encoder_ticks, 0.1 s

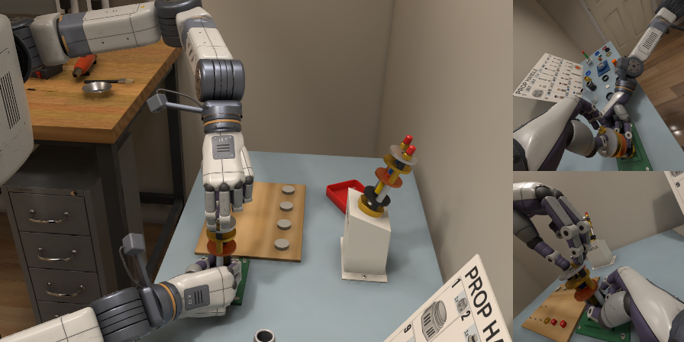R joints 21 50 -40 106 94 -16 27, 539 -107 864, 5 93 -36, 99 -1 12, 7, tips 22 31 124, 17 63 125, 6 43 72, -10 40 64, -21 39 58. L joints 99 13 -98 84 105 -48 -10, 538 -116 966, 1 -1 -100, -22 98 -1, 16, tips 15 -32 124, 24 -62 126, 6 -62 125, -10 -41 61, -21 -40 56. Torso joints 628. Base. Camera 677 -840 1475, -9 86 -50, 99 11 1
2289,2617,1591,3258,3121,1861,2358,7,22,31,124,17,63,125,6,43,72,-10,40,64,-21,39,58,3177,2198,938,3003,3248,1500,1933,16,15,-32,124,24,-62,126,6,-62,125,-10,-41,61,-21,-40,56,628,0,0,2048

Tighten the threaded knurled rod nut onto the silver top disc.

2290,2613,1582,3246,3113,1856,2358,8,15,30,124,15,63,125,6,43,72,-10,40,64,-21,39,58,3260,2187,842,3081,3079,1569,2339,15,15,-32,125,23,-62,126,6,-62,125,-10,-41,64,-21,-40,57,627,0,0,2048
